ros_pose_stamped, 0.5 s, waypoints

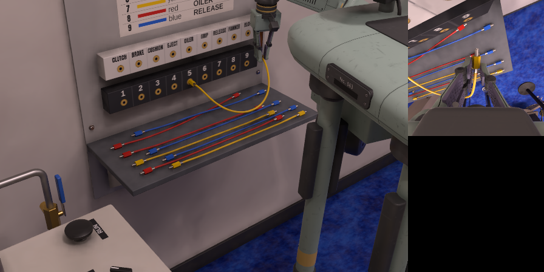R 765 -59 994, 6 0 -100, -10 -99 -1, 14. Base. Camera -605 657 1637, 80 -30 -53, -35 -94 -1
pose: {position: {x: 0.7647, y: -0.0595, z: 0.9944}, orientation: {x: -0.998, y: 0.051, z: -0.032, w: 0.001}}
gripper: {position: 0.0142}
base: {forward: 0.0000, left: 0.0000, turn_left: 0.000}

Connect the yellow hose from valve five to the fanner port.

pose: {position: {x: 0.7697, y: -0.0168, z: 1.0420}, orientation: {x: -0.992, y: -0.120, z: -0.037, w: 0.007}}
gripper: {position: 0.0000}
